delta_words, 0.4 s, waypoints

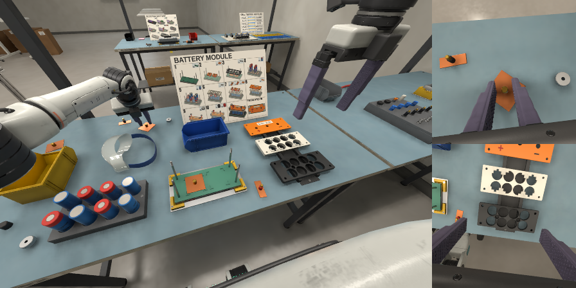R 271 198 322, 0 100 0, 96 0 28, 128. L -324 396 534, -17 88 43, 93 0 37, 28. Base. Camera 426, 0 71 70, 100 0 0

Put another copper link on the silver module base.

R left 1 up 1 L down 9 B500500500
